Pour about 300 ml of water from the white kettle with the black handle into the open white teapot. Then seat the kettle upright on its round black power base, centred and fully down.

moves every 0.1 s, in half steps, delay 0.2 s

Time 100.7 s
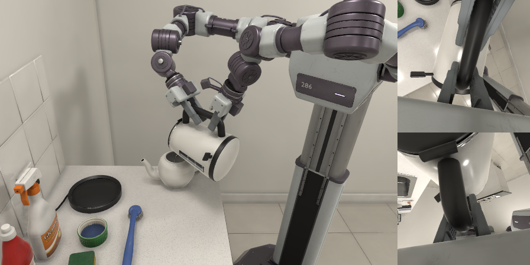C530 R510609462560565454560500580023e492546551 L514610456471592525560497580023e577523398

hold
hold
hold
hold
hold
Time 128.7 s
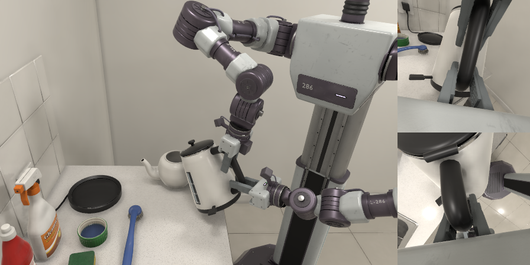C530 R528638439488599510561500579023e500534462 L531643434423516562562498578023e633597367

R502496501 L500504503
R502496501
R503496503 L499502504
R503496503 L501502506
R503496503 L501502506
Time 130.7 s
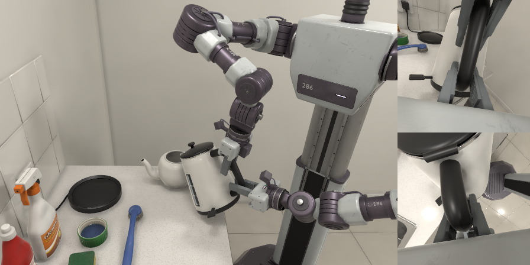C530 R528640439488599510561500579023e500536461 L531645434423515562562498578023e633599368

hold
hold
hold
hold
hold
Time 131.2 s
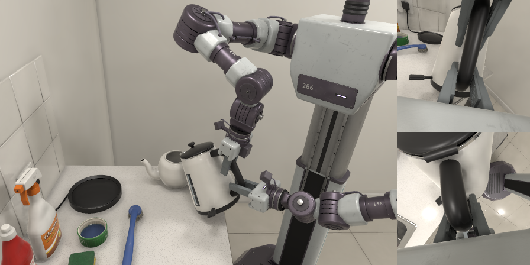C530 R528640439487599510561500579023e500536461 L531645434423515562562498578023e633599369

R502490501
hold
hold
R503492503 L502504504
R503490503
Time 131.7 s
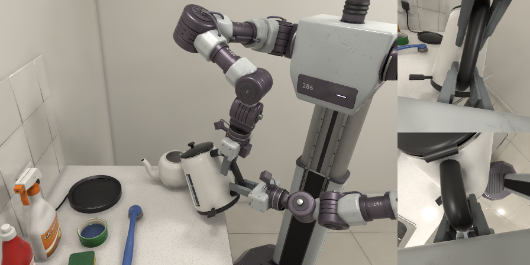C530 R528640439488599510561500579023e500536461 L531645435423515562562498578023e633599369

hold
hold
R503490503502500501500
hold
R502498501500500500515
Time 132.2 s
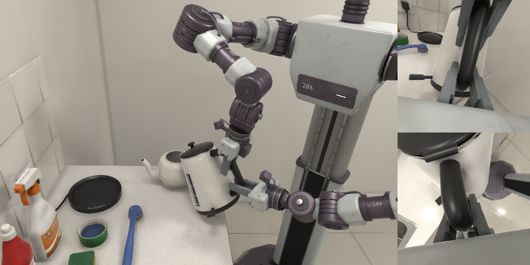C530 R528640439488599510561500579023e500536461 L531645435423515562562498578023e633599369

R502498501500500500508
hold
hold
R502502504498500499500
R502504504497500497500
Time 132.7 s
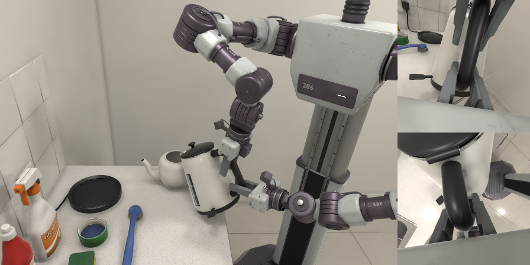C530 R528640439488599510561500579037e500536461 L531646435423515561562498578023e633599369

R500504503495500496500
R499502504495500493500
R498502506493500489500
R498500506492500488500
R495500506490500487500
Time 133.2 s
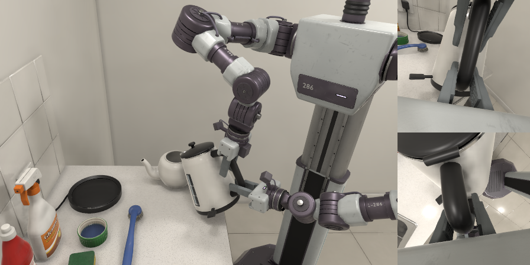C530 R528640439490599508561500579031e498537464 L531646434423515562562498578023e633599369

R497498507489500486500
R497500507489500486500
R498498506489500486500
R498498506490500487500
R498498506492500488500
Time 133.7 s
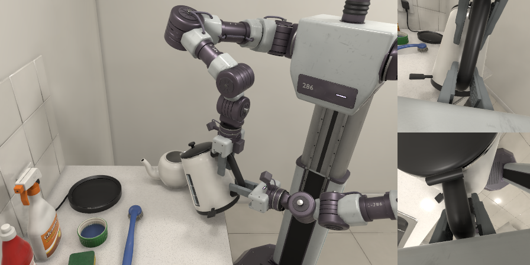C530 R527641440501600500561500579031e492539476 L531646435423515562562498578023e633599369

R499500504494500492500
R499500502495500493500
hold
R502498501
hold
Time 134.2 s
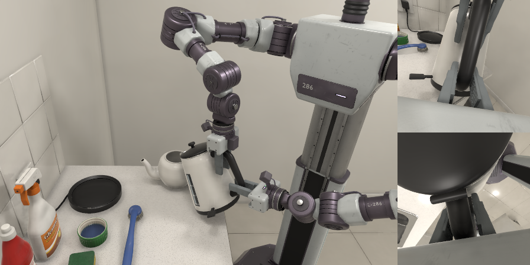C530 R526641440509599494561500580031e488541485 L531646435423515562562498578023e633599369

hold
hold
hold
R499498504
hold
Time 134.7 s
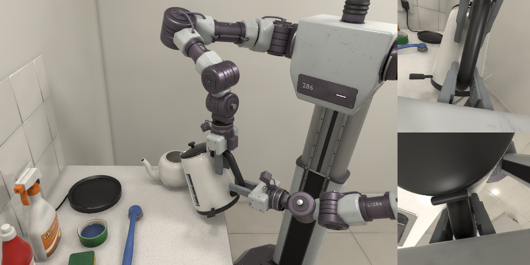C530 R526641440510599493561499580031e487542486 L531646435423515562562498578023e633599369

hold
hold
R502500501500500500468
hold
hold
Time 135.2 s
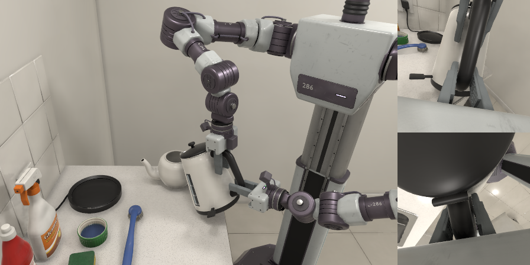C530 R526641441510599493561499580031e487541487 L531646435423515562562498578023e633599369

hold
hold
hold
hold
hold
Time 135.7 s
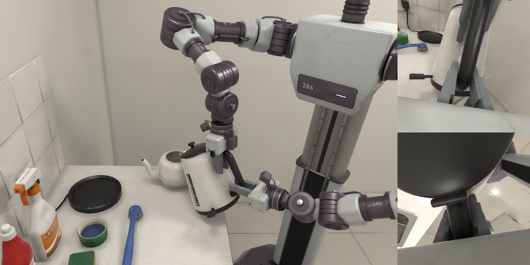C530 R526641441511599493561499579024e487542486 L531646435423515561562498578023e633599369

L500498503500500500540
hold
hold
L502500501
hold
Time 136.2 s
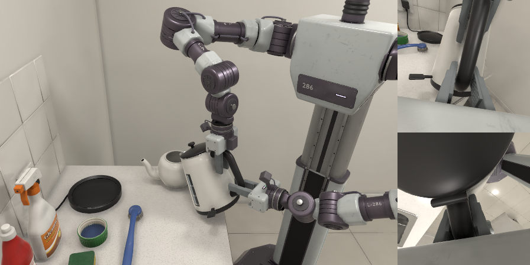C530 R526641441510599493561499579024e487542486 L531646435423515561562498579029e633600369

hold
hold
hold
L503498500
L504496498
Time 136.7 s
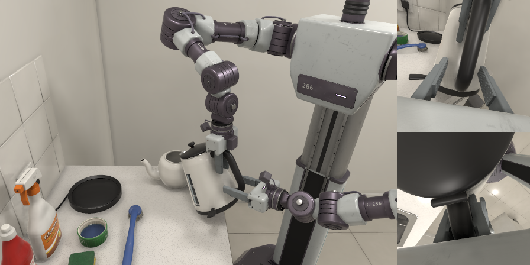C530 R526641441511599493561499579024e487542486 L531646435423515561562498578063e633599369

R500496503 L508494496
R503492503 L512494494
R503486503 L515492491
R503478500 L520488488
R504470498502500501500 L525486485
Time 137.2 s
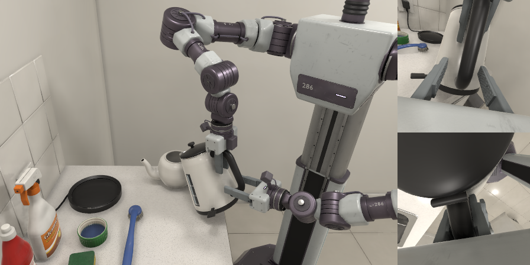C530 R526641441511599493561499580024e487542487 L532645434423516561562498579063e634599368

R504466498 L531488481
R504462498502500504500 L532488480
R500466497502500504500 L533486478
R498470496503498505500 L533484478
R497478495503498505500 L533484475
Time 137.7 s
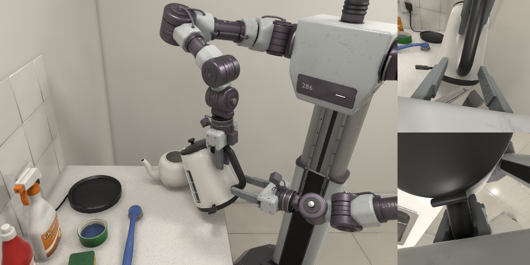C530 R526636440511599493561499579024e487538487 L537643430423516561562498579063e640596365

R494482492505496507500e510482478 L533482475
R491486492505496507500e512484476 L534482474
R486488491505494509500e511488473 L535482477
R483490489505494509500e511490473 L533482478
R482494488505492509500e514490470 L532484480
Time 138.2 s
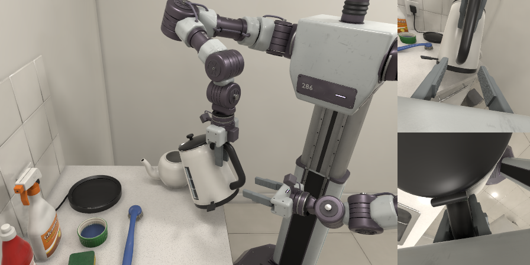C530 R524632438507600497559498581024e489534484 L545639424423516561562498579063e648591362

R480498489507492511500e514490470 L531486481
R480498489507490511500e514492470 L527486483
R479500491507490511500e511496473 L525486485
R479500491505492509500e509502476 L521488486
R481502495504494508500e509500479 L519490490
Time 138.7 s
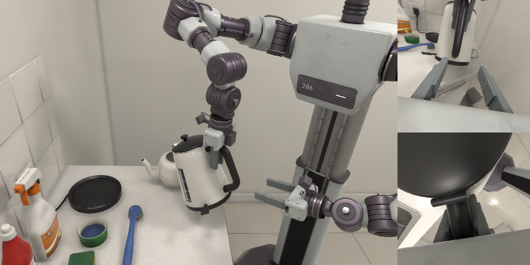C530 R520632435500600501553499585024e492533478 L552636418423516561562498579063e656586360

R487502497504494508500e508502481 L513494493
R493500499e508498484 L511496496
R496496502e507496488 L508496499
R499494502e503498493
R500494503502500504500e503498493
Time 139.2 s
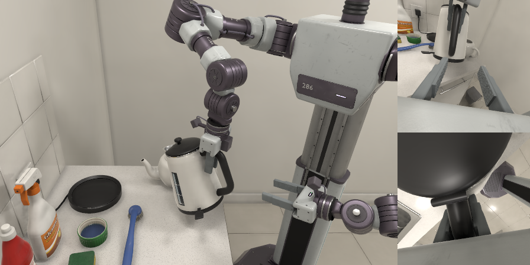C530 R515635433495600504548499588024e493534474 L556634415423516561562498579063e660584359

R502492504e503498493
Re503498493
Re502498494
Re502498494
Re505494494
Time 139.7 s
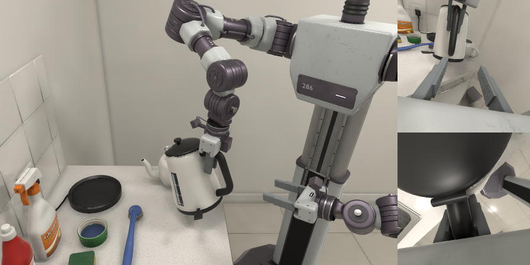C530 R515635433495600504548499587024e494534473 L556634415423515561562498579063e660583359

hold
R499492502
R499492502502498504500
R494490501502496504500
R490490500502494504500
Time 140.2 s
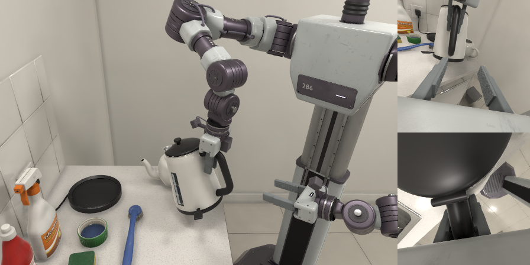C530 R515635433495600504548499587024e494533473 L556634415423515561562498578063e660583359

R484486497502494504500
R478486495502492507500
R474482494504490508500
R470482496504488508500
R466482498504488508500
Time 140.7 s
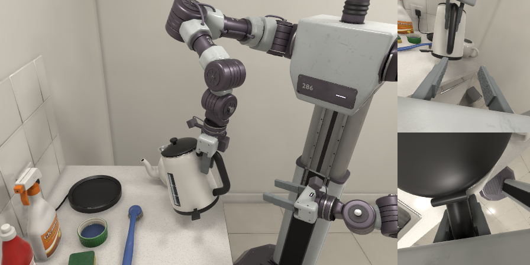C530 R512634432493600505544499590024e494533473 L556634415423515561562498579063e660583359

R462484500502486510500e503488500
R456484500504486511500e502486501
R452484502504486511500e503488500
R448484504504486511500e502490501
R447486506503484513500e499494504
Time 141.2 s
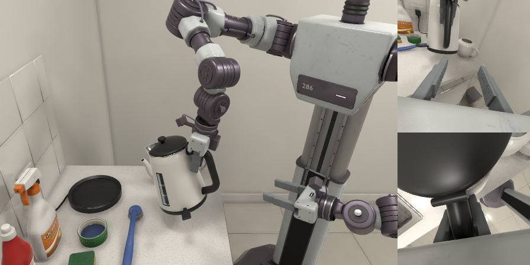C530 R503632431487599506534499594024e494530474 L556634415423515561562498578063e660583359

R443488510503484513500e498490509
R440490513503486513500e497494510
R436490518504486514500e496496512
R435492517503486515500e493502515
R432492520501486514500e487516523
